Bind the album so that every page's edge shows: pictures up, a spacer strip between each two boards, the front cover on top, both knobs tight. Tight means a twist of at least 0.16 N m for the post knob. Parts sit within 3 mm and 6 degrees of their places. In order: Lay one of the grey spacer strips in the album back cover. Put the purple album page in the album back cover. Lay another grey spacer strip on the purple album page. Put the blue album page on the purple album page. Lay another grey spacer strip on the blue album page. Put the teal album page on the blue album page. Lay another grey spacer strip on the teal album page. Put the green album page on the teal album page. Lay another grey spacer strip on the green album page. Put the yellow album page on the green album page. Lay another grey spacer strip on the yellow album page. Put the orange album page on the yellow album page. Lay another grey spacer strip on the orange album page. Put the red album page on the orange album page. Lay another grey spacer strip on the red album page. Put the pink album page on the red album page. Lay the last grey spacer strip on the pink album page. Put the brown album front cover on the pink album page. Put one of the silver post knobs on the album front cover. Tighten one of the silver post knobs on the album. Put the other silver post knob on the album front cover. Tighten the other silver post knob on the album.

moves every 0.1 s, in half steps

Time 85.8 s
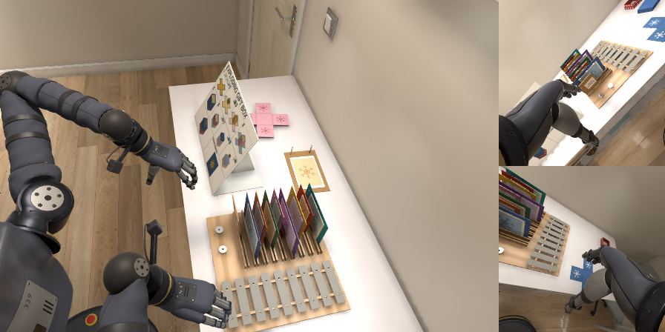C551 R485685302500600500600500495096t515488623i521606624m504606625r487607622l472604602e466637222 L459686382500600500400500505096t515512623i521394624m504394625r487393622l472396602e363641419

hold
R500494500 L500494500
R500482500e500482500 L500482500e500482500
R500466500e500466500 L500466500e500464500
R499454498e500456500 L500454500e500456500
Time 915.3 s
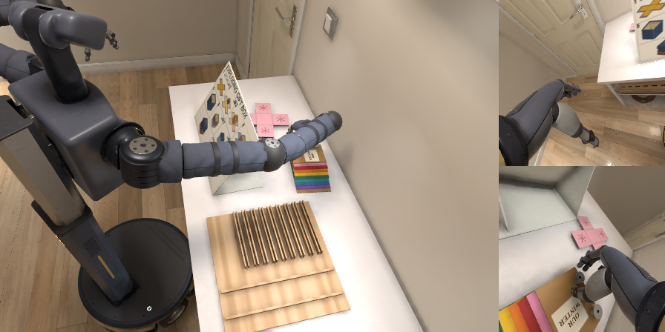C551 R563734468500600500439499580041t515519625i524574626m506574626r490540566l478539559e525671398 L377678523500600500433500426096t515512623i521394624m504394625r487393622l472396602e287633472

Rt500506500
Rt500506500i500493500m500494500
Rt500505500i500493500m500494500
Rt500505500i500493500m500494500
Rt500505500i500493500m500494500
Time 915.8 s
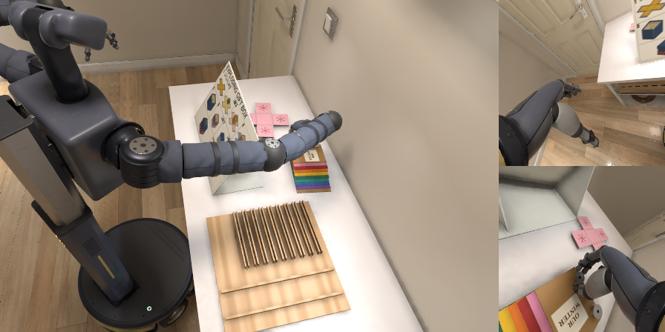C551 R563734468500600500439500580023t515527625i524564626m506565626r490540566l478539559e525671398 L377678523500600500433500426096t515512623i521394624m504394625r487393622l472396602e287633472

Rt500503500i500493500m500494500
Rt500500499i500498499m500497499
Rt501507498i499496498r500500499
Rt501513497i498495498m500496498r500500497l501500498
R500500500500502500500t501516496i498493498m500494497
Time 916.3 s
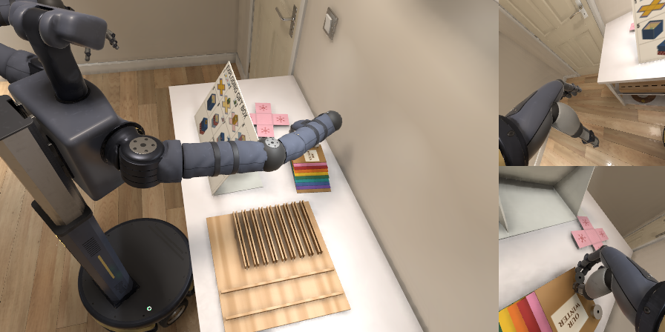C551 R563734468500600500439500580019t515528624i524560626m506563625r490540565l479539559e525671398 L377678523500600500433500426096t515512623i521394624m504394625r487393622l472396602e287633472

R500500500500514500500r500500497l501500497
R500500500500530500500r500500497
R502500499500538500500t502514496l500500498e515486444
R502500499500540500500r500500497l500500498
R500500500500540500500
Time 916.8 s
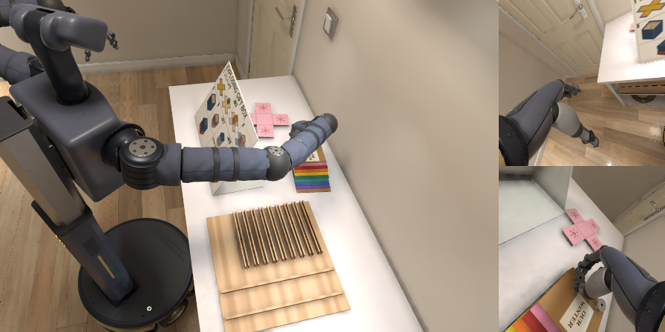C551 R563734468500600500461500592018t514529624i524560626m507563625r490540561l479539555e528669387 L377678523500600500433500426096t515512623i521394624m504394625r487393622l472396602e287634472

R500500500500538500500r500501497l500501498
R500498500500538500500
R500498500500538500500r500501498l500501498
R500498500500538500500
R500498500500538500500
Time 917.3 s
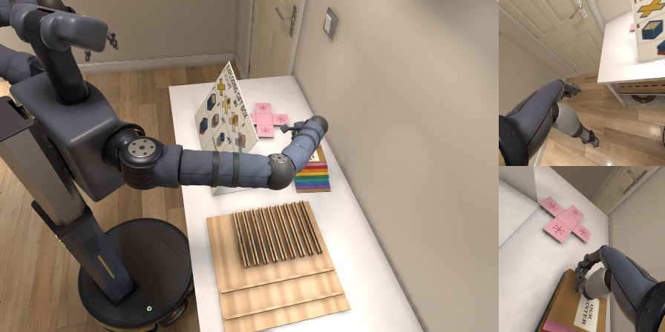C551 R563734468500600500496500600018t514529624i524560626m507563625r490541558l479541552e529665378 L377678523500600500433500426096t515512623i521394624m504394625r487393622l472396602e287634472

R500500500502540499500t503513497r500501499l500501499e501472481
R500500500502540499500
R501500498500538500500
R501498498498538501500r499501499
R500498500500540500500
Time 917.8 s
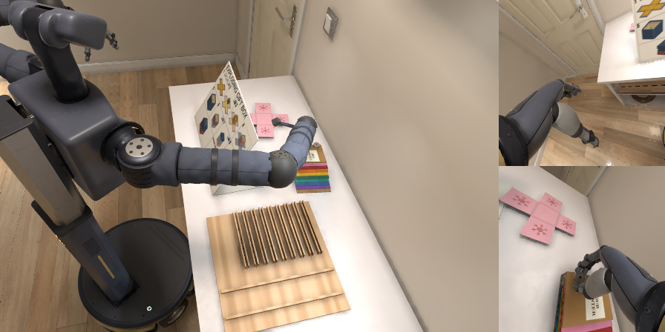C551 R563734468500600500531500595018t515529625i524560626m507563625r490542557l478542552e529658375 L377678523500600500433500426096t515512623i521394624m504394625r487393622l472396602e287633472

R500498500500540500500e498466509
R500498500500540500500
R500498500500540500500
R500498500500540500500
R500500500500538500500
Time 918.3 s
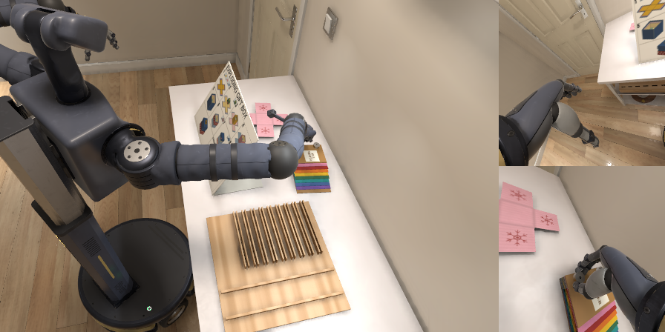C551 R563734468500600500563500578018t515529625i524560626m507563625r490542556l478542551e529652378 L377678523500600500433500426096t515512623i521394624m504394625r487393622l472396602e287634472

R502500499500538500500
R502500499500540500500
R500498500500540500500
R500498500500540500500
R500500500500540500500e498496528
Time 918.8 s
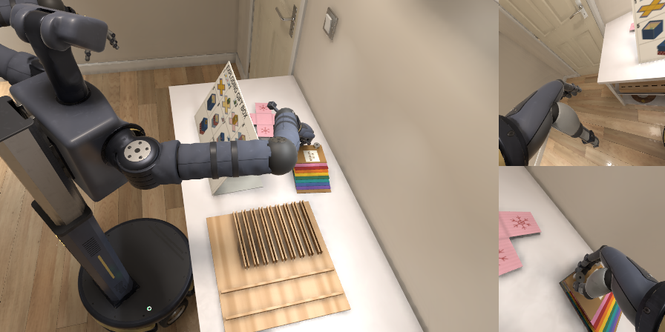C551 R564734468500600500586500551018t515529625i524560626m507563625r490542556l478542551e529653382 L377678523500600500433500426096t515512623i521394624m504394625r487393622l472396602e287634472

R500498500500538500500
R498498501500538500500
R498500501500538500500
R500498500498538501500
R499498498498538501500
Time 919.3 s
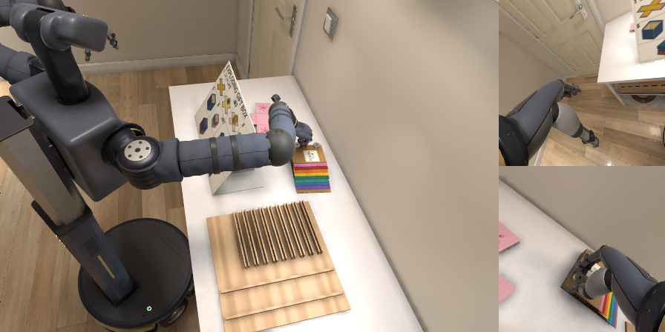C551 R564734468500600500598500517018t515529625i524560626m507563625r490542556l478542551e528653389 L377678523500600500433500426096t515512623i521394624m504394625r487393622l472396602e287634472

R499498498500540500500e494498535
R499498498500540500500
R499500498500538500500
R499500498500536500500
R500498500500522500500
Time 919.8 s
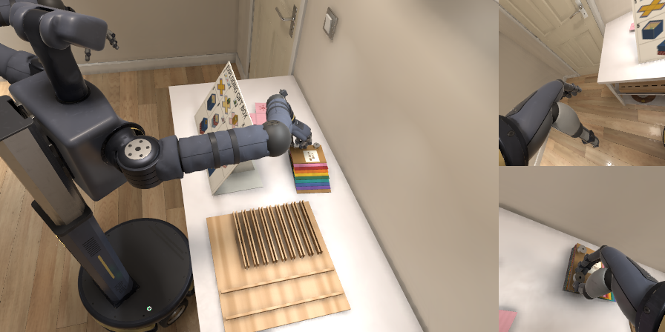C551 R564734467500600500598500482018t515529625i524560626m507563625r490542556l478542551e526654398 L377678523500600500433500426096t515512623i521394624m504394625r487393622l472396602e287633472

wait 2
Rt502510497i499495498m499495498
Rt501503499i500498499m500498499
Rt500499500i500501500m500501500
Rt500498500i500502500m500502500
Rt500497500i500503500m500503500
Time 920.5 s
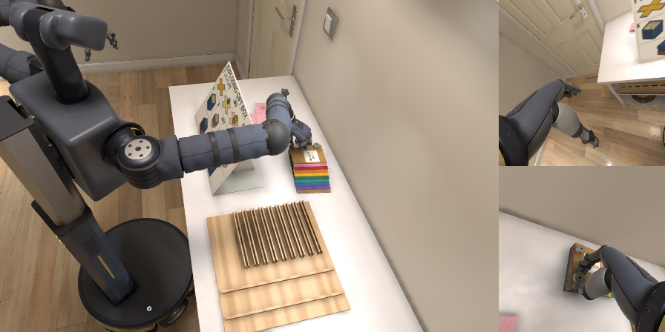C551 R564734468500600500598500479022t515527625i524562626m507565625r490542556l478542551e526654399 L377678523500600500433500426096t515512623i521394624m504394625r487393622l472396602e287633472

Rt500496500i500504500m500504500
Rt500491500i500512500m500510500r500500503l500499502
Rt500494500m500508500r500499504l501498505
Rr500500505l500499504
Rr500500504
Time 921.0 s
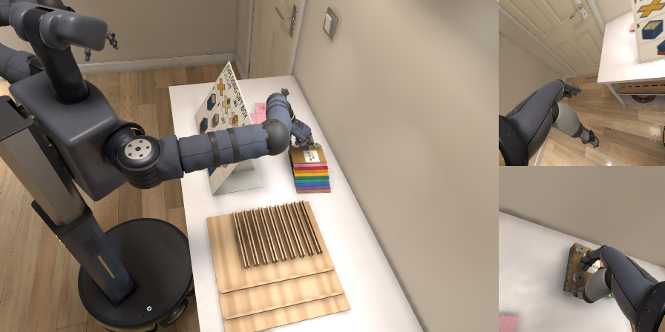C551 R564734468500600500598500479040t514519625i524574626m507574625r490542561l478540556e526654399 L377678523500600500433500426096t515512623i521394624m504394625r487393622l472396602e287633472

Rr500500503l500500502
hold
R500500500500498500500r500500502
R500502500500484500500l500500502
R502500499500470500500
R502500499500464500500r500499501e506490471
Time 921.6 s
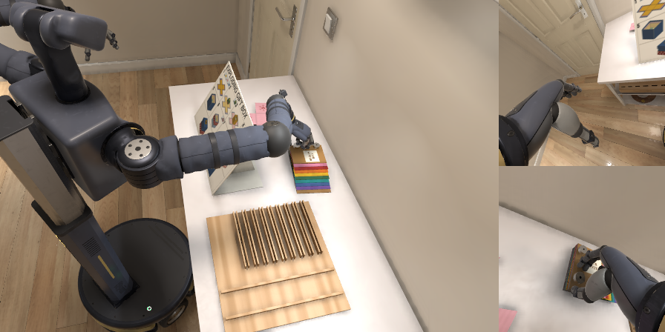C551 R564734468500600500599500490041t514519625i524574626m507575625r490542564l478540559e527654396 L377678523500600500433500426096t515512623i521394624m504394625r487393622l472396602e287633472

R499498498500462500500
R498500501500460500500r500499501l501499501
R500500500500460500500r500499501
R502500499500462500500
R500500500500462500500
